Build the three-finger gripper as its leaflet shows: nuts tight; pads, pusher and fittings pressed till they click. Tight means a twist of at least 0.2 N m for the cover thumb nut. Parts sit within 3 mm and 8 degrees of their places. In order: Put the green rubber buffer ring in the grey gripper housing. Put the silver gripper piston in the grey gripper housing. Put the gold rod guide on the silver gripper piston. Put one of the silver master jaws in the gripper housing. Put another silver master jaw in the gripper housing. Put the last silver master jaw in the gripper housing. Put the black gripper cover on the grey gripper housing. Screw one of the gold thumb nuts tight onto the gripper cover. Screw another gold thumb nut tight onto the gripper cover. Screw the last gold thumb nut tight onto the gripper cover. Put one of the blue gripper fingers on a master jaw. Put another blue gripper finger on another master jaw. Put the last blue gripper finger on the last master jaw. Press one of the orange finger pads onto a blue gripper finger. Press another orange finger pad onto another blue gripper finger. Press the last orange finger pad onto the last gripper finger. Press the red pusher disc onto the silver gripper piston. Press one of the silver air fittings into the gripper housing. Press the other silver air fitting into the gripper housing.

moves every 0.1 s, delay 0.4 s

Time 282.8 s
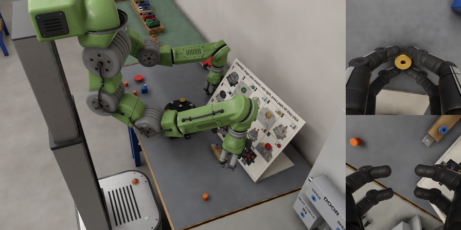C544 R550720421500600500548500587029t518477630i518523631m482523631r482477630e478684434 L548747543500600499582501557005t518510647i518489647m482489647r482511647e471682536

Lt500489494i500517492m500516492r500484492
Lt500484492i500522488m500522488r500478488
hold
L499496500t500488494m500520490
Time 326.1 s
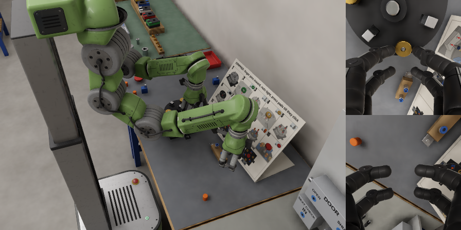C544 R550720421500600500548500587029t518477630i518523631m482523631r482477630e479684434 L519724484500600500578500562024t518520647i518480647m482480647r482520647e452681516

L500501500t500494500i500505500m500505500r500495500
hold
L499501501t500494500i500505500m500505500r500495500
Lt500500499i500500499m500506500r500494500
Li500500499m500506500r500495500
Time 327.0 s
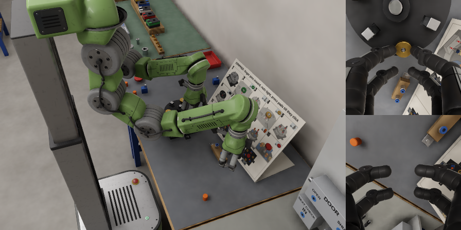C544 R550720421500600500548500587029t518477630i518523631m482523631r482477630e479684434 L519724484500600500576500565019t519517648i518482647m482485647r482515647e452682516

Lt500496499i500505499m500504498r500496498
Lm500504497r500496497
Lt500495499i500506499m500505497r500495497
Lt500493498i500509497m500508496r500492496
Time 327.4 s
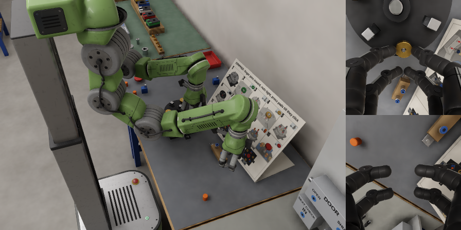C544 R550720421500600500548500587029t518477630i518523631m482523631r482477630e479684434 L519724484500600500576500565020t519518647i518482647m482492647r482508647e452682516

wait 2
L498501501
L498503501
L498504501t500495498i500508498m500509496r500491496
L498506501t500494498i500509497m500510495r500490495
L498507502i500510497m500512495r500489495
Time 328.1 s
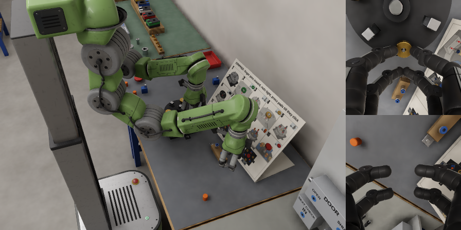C544 R550720421500600500548500587029t518477630i518523631m482523631r482477630e479684434 L519724484500600500576500565015t519516646i518485646m482494646r482506646e452682516

L498509502t500494498i500511496m500513494r500487494
L498511502t500493498i500513496m500514494r500486494
L498512502499501500500t500492498i500514495m500515493r500485493
L497512502499506500500t500492497i500516495m500516492r500484492
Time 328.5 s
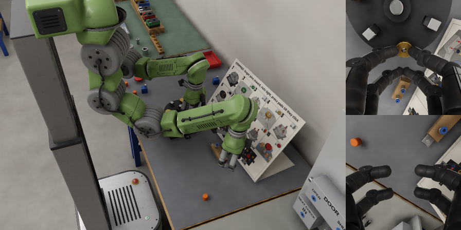C544 R549720421500600500548500587029t518477630i518523631m482523631r482477630e479684434 L519724484500600500576500565011t519513645i518486645m482494646r482506646e452682516

L497512501499513500500t500491497i500517494m500517491r500483491
L496513500500516500500t500490496i500518493m500519490r500482490
L496513500500517500500t499489496i500519492m500520489r500480489
L495513501499518501500t498488495i500520491m500521488r500479488
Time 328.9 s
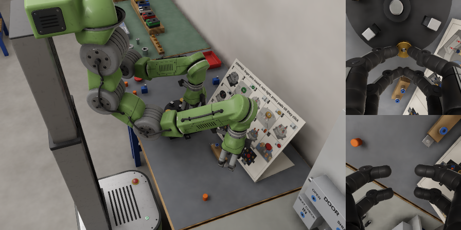C544 R549720421500600500548500587029t518477630i518523631m482523631r482477630e479684434 L519724484500600500576500565011t519512645i518486645m482495646r482506646e452682516

L495512501499518501500t498487495i500522491m500522487r500478488
L495512502499518501500i500523491m500523487r500477487
L495512502499518500500t498486494i500524490m500524486r500476486
L495512502499518500500t498485494i500525489m500525485r500475485
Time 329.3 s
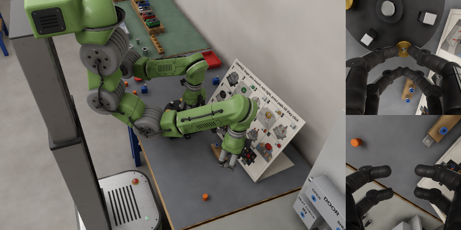C544 R549720421500600500548500587029t518477630i518523631m482523631r482477630e479684434 L519724483501600501587499549011t520512644i518485645m482495646r482505646e451682515

L495512502499518501500t498484493i500527488m500526484r500474484
L495513502499518501500i500528487m500527483r500473483
L495513502499518501500t498483492i500529486m500528482r500472482
L495513502499519501500t498482491i500530485m500529481r500471481
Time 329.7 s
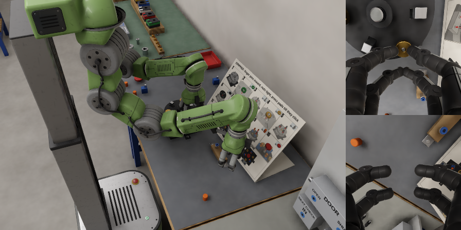C544 R549720421500600500548500587029t518477630i518523631m482523631r482477630e479684434 L518724483501600501596499527011t520512644i518485645m482495646r482505646e450681516

L495513503499518501500t498481490i500531484m500530480r500470480
L496513503499512501500t497480490i500532483m500531479r500469479
Li500533483m500532478r500468479
Lt497478489i500534482m500533477r500467477
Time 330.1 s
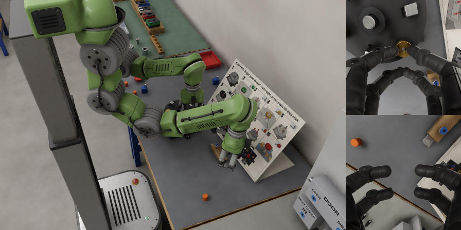C544 R549720421500600500548500587029t518477630i518523631m482523631r482477630e479684434 L516724483501600501600499504011t521512644i518485645m482495646r482505645e449681516

hold
L498512503
L498506502t498484492i500526488m500523485r500477485
L498498502t498497499i500508498m500502497r500498497
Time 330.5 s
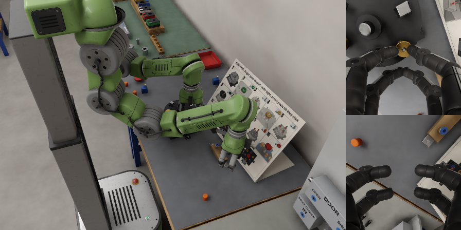C544 R549720421500600500548500587029t518477630i518523631m482523631r482477630e479684434 L516724483502600501599498489011t521512644i518486644m482495645r482505645e448681516

L498487501t498507502i500495502m500486501r500514501
L498476500t498509502i500492502m500484502r500516502
L498473499499501500500t498509502i500490502m500486502r500514502
L497481500i500494501
L498490501
hold
